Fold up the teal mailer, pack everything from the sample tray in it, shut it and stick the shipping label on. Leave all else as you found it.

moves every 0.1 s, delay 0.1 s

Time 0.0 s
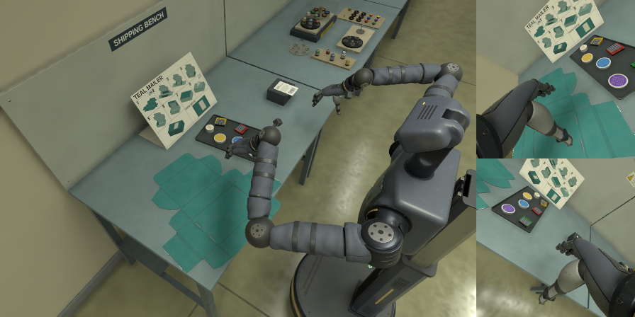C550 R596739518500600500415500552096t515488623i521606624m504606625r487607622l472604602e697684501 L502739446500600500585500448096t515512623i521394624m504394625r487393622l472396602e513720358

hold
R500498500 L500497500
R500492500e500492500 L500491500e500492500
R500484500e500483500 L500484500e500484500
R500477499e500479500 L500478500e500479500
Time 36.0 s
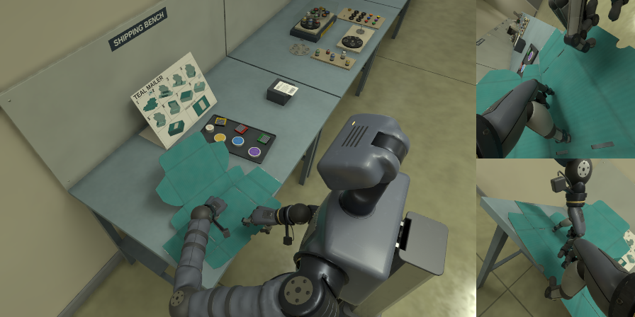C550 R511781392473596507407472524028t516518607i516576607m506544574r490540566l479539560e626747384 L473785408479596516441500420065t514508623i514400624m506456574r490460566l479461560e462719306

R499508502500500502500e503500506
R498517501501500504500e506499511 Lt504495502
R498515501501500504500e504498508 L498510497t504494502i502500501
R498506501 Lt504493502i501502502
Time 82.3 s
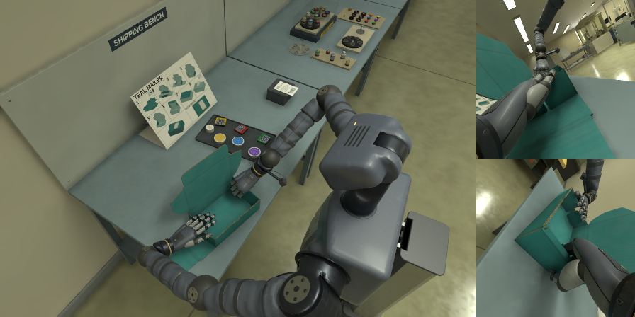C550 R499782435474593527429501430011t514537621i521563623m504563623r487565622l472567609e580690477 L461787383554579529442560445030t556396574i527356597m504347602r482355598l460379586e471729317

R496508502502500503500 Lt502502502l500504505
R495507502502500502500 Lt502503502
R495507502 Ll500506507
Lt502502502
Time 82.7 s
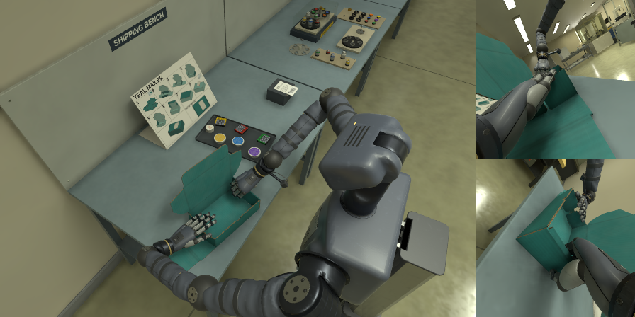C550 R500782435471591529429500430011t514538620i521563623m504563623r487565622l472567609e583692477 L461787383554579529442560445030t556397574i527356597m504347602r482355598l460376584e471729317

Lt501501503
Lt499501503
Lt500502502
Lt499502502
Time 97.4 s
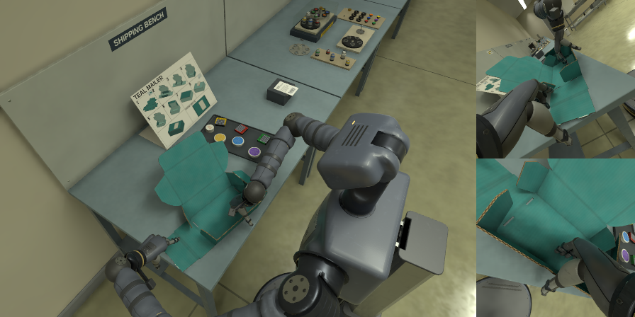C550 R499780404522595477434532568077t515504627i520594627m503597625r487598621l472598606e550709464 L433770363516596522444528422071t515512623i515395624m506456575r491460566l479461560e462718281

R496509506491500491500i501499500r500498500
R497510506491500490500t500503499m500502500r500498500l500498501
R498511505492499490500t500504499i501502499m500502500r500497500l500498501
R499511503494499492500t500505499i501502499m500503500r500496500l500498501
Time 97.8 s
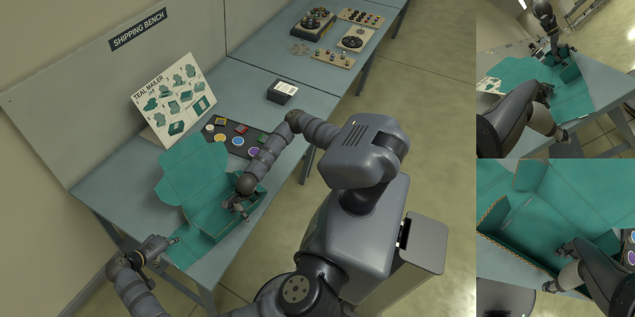C550 R497779406530590469437543564066t515508626i519586628m504592625r487595621l472595607e550707465 L433770363516596522444528422071t515512623i515395624m506456575r491460566l479461560e462718281

Rt500506499i501502498m500502500r500495500l500497501
R504510499497500496500t500507499i501501499m500501500r500494500l500495502
Rt500510499i501498499m500498500r500493500l500493501
Rt500511499i501496500m500496501r500492500l500492501
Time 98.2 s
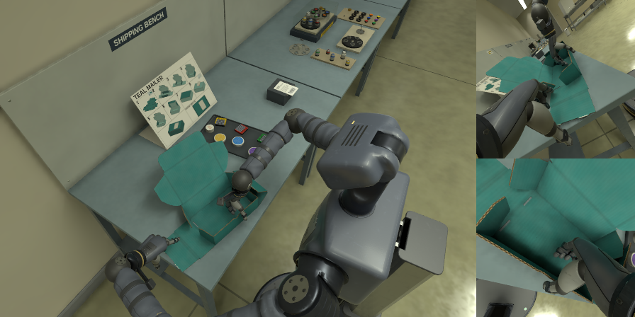C550 R496780407532589466438547563060t516511625i519583626m504588624r487589621l472591609e551707465 L432770363517596522444528422071t515512623i515395624m506456575r491460566l479461560e462718281

Rt500511499i501495500m500496501r500494500l500494500
Ri501497500m500497501r500494500l500495500
Lt511493502i501495498m500500503
Lt540470500i504485493m499497522r499502510l500500502
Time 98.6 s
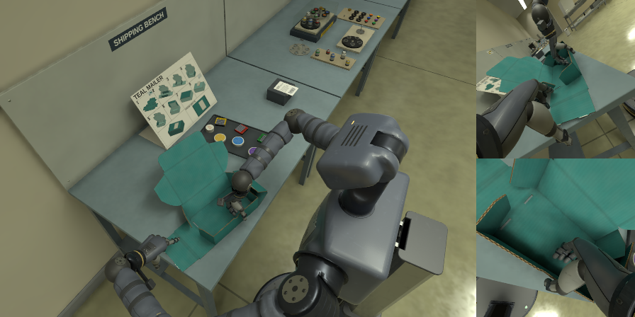C550 R497780406534588466438548562049t516516624i521578625m504582624r488580621l472582609e551707465 L432770363517596522444528422071t516512623i515395624m506456575r491460566l479461560e462718281

R501506501 Lt558440484i508470482m498459549r497481544l498496524
Lt544418464i510467476m498406533r494432551l489467544
Lt502416453m499402503r493400519l485428529
Lr495419486l483424498
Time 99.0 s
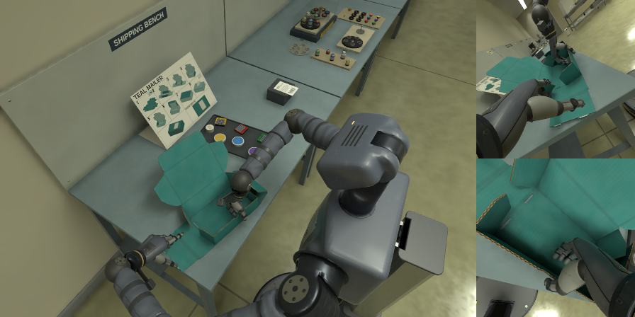C550 R497780406534588466438548562048t516516624i521577625m504581624r488579621l472581609e550707464 L432770363517596522444528422047t579439600i524364605m504388626r486417621l477442599e462718281

Lt481473483i502494493m501480486l489454482
Lt490491494i501496496m501491491r500488489
Rt500505500i500501500 L499501502t494496499i501497496l499495495
Rt500502500i500502500m500502501 L505504512502501497500i500497496r500498498
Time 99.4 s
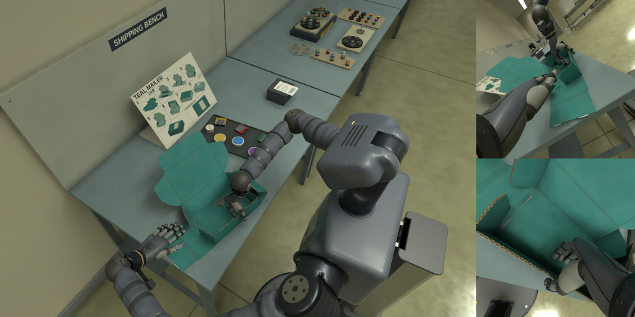C550 R497780406534588466438548562048t516516624i521577625m504581624r488579621l472581609e550707464 L432770363517596522444528422029t558397574i527358599m505348604r483356599l461379587e462718281

Rt499500500i500503500m500503501 L513508525505501493500t498500501i500499498
Rt499499500i500504500 L518510533507502491500t499500500
Rt500499500i500505500 L518509534507502491500
Rm500504501 L519509533507502491500
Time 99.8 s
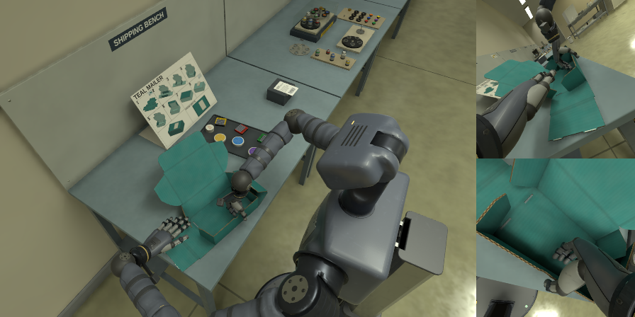C550 R497781406534587465438549562050t515513624i521576625m504580624r488579621l472581609e550707464 L439773374527592529446540426030t555396575i527357597m505346602r483355598l460377585e464724292

L519509533507501492500
Rt499500500 L518509533507501492500
L518509532507502492500
L513513522505501494500
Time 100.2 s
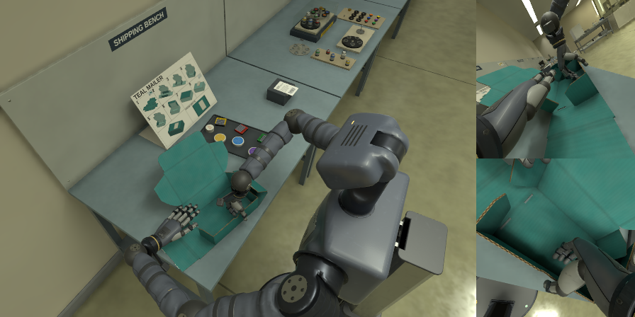C550 R497781406534587465439549562052t515512624i521577625m504580624r488579621l472581609e550707464 L448776388540584538450554432030t555396575i527357597m505346602r483355598l460377585e468728306

Ri500506500 L505518509
Ri500506501 L500518501
L499515500
L502510498499502500500
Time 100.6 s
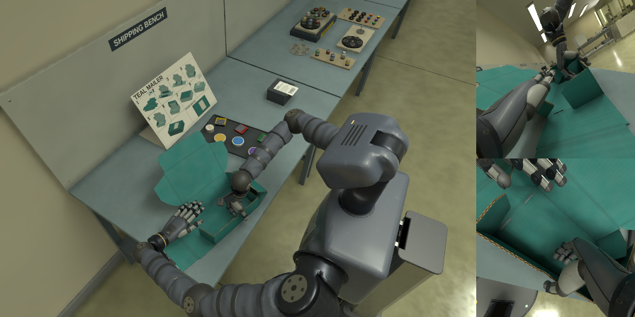C550 R497781406534587465439549562052t515511624i521577625m504580624r488579621l472581609e550707464 L451783392543581540452558434030t555396575i527357597m505346602r483355598l460377585e470729313

L505505496499504500500
Rm500505501 L506502495499505499500
L507503494499505499500
L508504494499505499500
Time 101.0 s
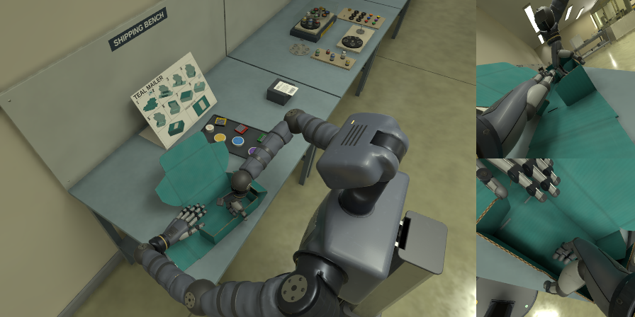C550 R497781406534587465439549562052t515511624i521576625m504580624r488579621l472581609e551707464 L453785390546581537449558436030t555396575i527357597m505346602r482355598l460377584e470729314

L508504494499505499500l500501501e498500497
L508504494499505499500e498499498
L507505494498505499500l500501502e500500501
L507505494498505499500l500501502
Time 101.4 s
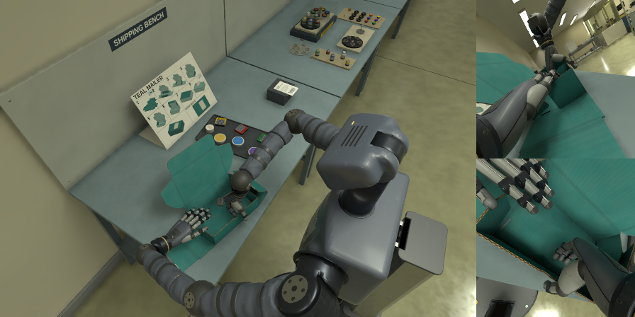C550 R497781406534587465439549562052t515511624i521577625m504580624r488579621l472581609e551707465 L457786387549581533445558440030t555396575i527357597m505346602r483355598l460376584e470729313

L508506494498505499500l500502503
L505508496498504498500
L502509499498502498500l500503503
Ll499504505
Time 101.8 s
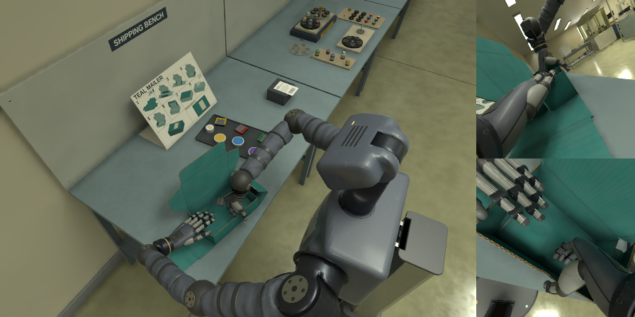C550 R497781406534587465439549562052t515511624i521577625m504580624r488579621l472581609e551707465 L460787385552580530442559444030t555396575i527357597m505346602r482355598l461375583e470729316

L500506501497500499500t501500500l498503503
Ll498503503
Lt499500500l497506505
Rt500500501i500506500 Lt499500500l497507506
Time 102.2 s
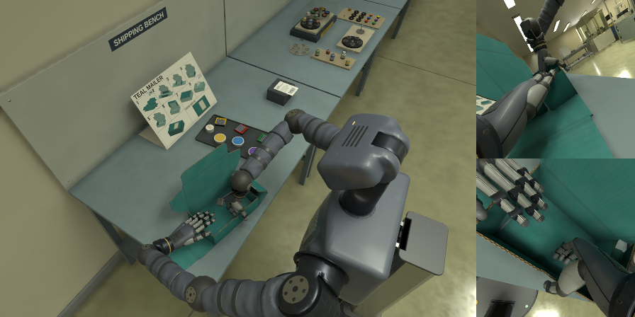C550 R497781406534587465438548562053t515511624i521577625m504581624r488579621l472581609e551707465 L460787385552580530441559444029t556396574i527357597m505346602r482355598l462376584e470728316

R502504500t500499500r500501500l500502500 Ll496504502
R504501498500500499500m500503501r500503500l500503500 Ll496503501
R504499498501500500500t500494500i500511501m500508502r500511500l501508500 Ll496503500
R503498498501500501500t500499500i500504500m500502501r500505500l500505500 Lt501500500l495503501
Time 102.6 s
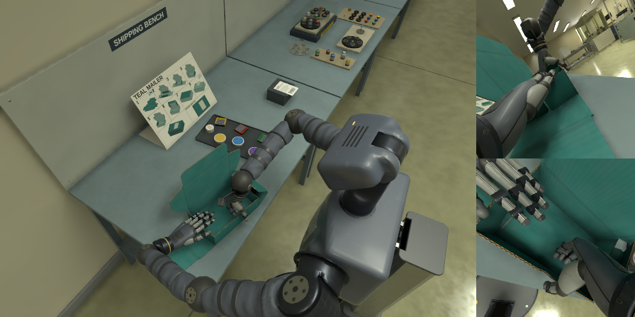C550 R498780405533588466438548563057t515510624i521581625m504584625r488581621l472584609e551707465 L459787385551580531441559445029t555396574i527357597m505346602r482355598l462377585e470729316

R503497498501500501500t500491500i500513500m500510500r500510500l500508498 Ll496504502
R503496498501500501500t500498500i500507500m500503500r500502500l500502499 Lt499500502l497503501
R502495498501500501500t500491500i500511500m500509500r500509500l500507497 Lt499501503l498503502
R502495497501500501500t500493500r500507500l500506498
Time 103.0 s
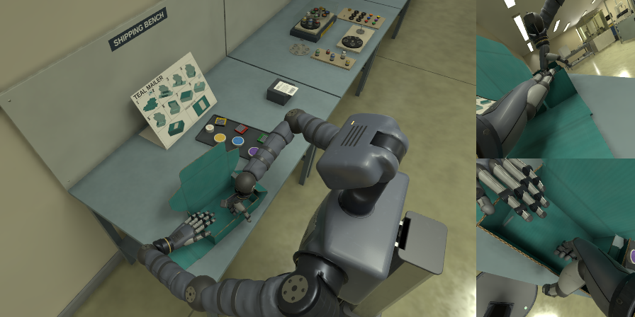C550 R499778404531589468437545564073t515504624i521592626m504591625r487590622l473591608e551707465 L460788385552580529442559444029t556395573i527357597m505346602r482355598l459379585e470729316

R503490496504500504500i500504500 Lt500502503l499502502
R505483494507500507500l500502499
R506480493508500508500i500499500e492493499 Ll500501503
R506480494509500508500 Lt499501503
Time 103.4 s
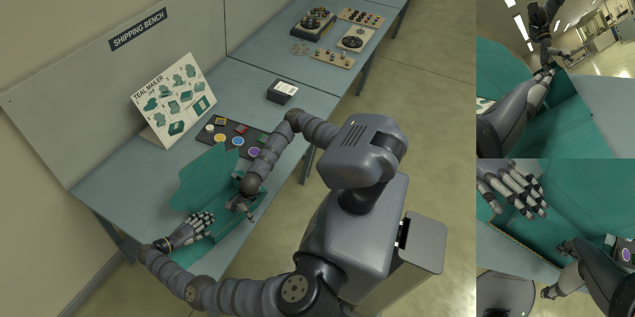C550 R501773402524594475434535567086t515497624i521598626m504597625r487597622l472597606e549705465 L460788385552580529442559444029t556396574i527357597m505346602r483355598l459379584e470728317

R506481497507496508500
R508481500505491507500
R509481502504489507500 Lt500502502
R509482502504489507500 Lt501502502
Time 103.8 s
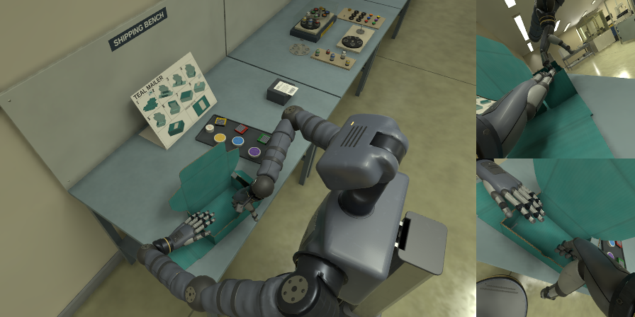C550 R504764402514598486425520564085t515497624i521597626m504597625r487597622l472597606e550702466 L460787385552580529442559444029t555396575i527357597m505346602r482355598l460377584e470729316

R505488502502493504500e511502504 Ll500503504
R501497501501497501500e514520499 Lt500501502
Re516530495
Re517532493
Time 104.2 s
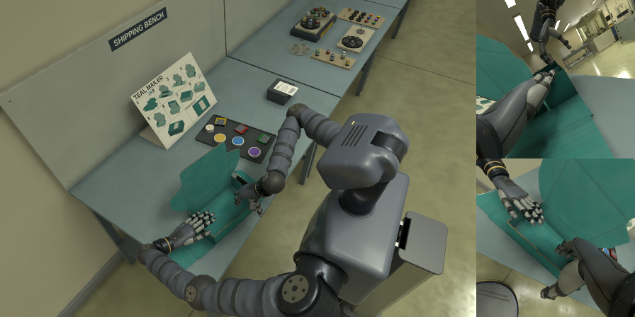C550 R506760402510599490419513557085t515497624i521597626m504597625r487597622l472597606e555708466 L460787385552580529442559444029t555396575i527357597m505346602r482355598l461377585e470728317

Re517532491 Lt501501501l498503503
Re516531489
R499500500e515530487
Re516530485
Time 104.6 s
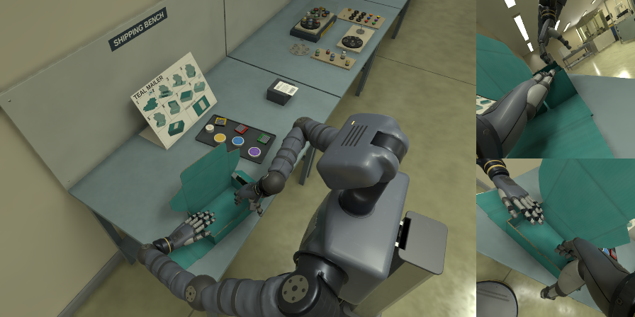C550 R506760402510599490419514557085t515497624i521597626m504597625r487597622l472597606e562722461 L460787385552580529442559444029t555396574i527357597m505346602r482355598l461377585e470728317

Re516529483 Ll497503503
Re515528481 Ll497503504
Re515528479
Re514527477
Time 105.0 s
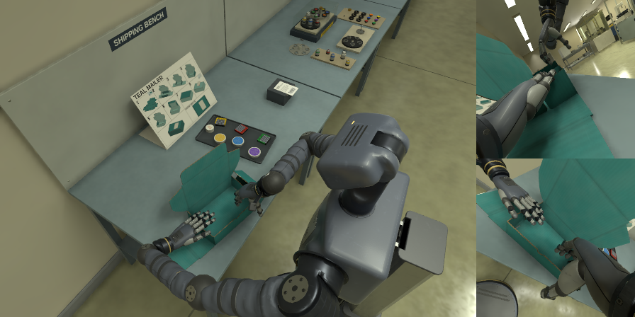C550 R506760402510599490419514557085t515497624i521597626m504597625r487597622l472597606e569734453 L460787385552580529441559444029t555396574i527357597m505346602r482355598l460376584e470728317

Re514526475 Ll498505506
R499498503t500508500i500492500m500492500r500492500l500482504e511519481 Ll498506506
R500493507t500512500i500489500m500488500r500488500l500478504
R500488511500498501500t500511500i500489500m500488500r500488500l500482502
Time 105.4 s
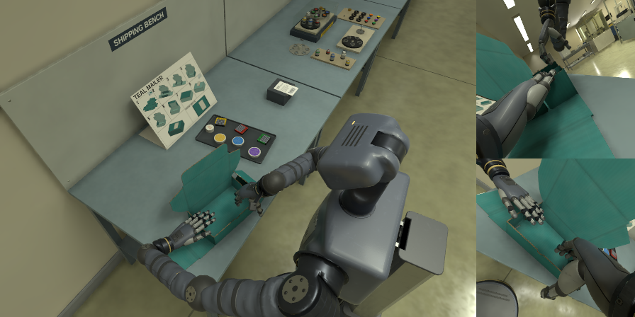C550 R506759403510599490419514557076t515501625i521592626m504592626r487593622l472586609e573742446 L460787385552580530441559444029t555396575i527357597m505346602r482355598l461378586e470728316

R498484515501495503500t500511500i500489500m500488500r500488500l500489500 Ll497502502
R494484520502490505500t500510500i500489500m500488500r500488500l500489500
R489486523503485507500t500510500i500488500m500488500r500488500l500488500 Ll497502502
R489489528503483508500t500510500i500488500m500487500r500488500l500495500 Ll497502502
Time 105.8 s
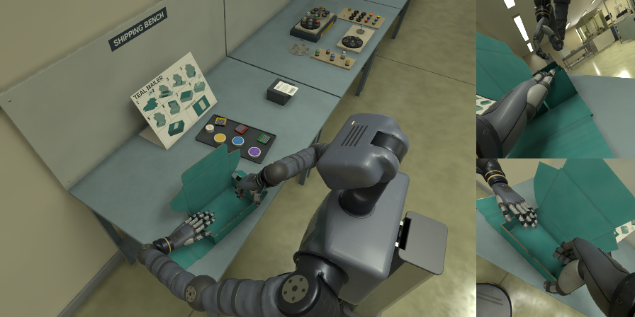C550 R505752410505600494412508548047t515515625i521577626m504576626r487576622l472568610e578735454 L460787385552580529441559444029t555396574i527357597m505346602r482355598l460377585e470728317

R493491532503482509500t500510500i500487500m500487500r500488500l500496500
R500494534503482509500t500511500i500488500m500492500r500489500 Ll497502502
R508495534503482509500t500512500i500493500m500494500r500494500 Ll497502502
R514496532503482509500t500504499i500496499m500497499r500497500
